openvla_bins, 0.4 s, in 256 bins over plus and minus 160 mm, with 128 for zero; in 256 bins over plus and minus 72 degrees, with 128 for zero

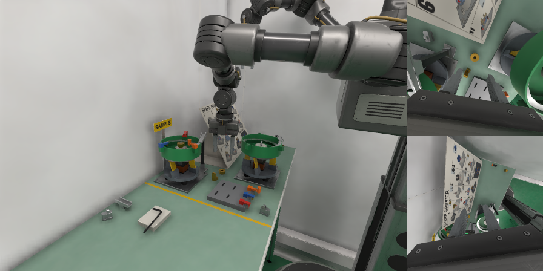R 213 -338 1007, -1 95 32, 100 1 0, 36. L 80 58 838, 0 95 32, 95 10 -29, 55. Base. Camera 442, 1 -95 -32

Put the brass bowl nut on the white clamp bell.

128 128 128 128 128 128 83 129 166 150 128 103 119 128 128 128 128
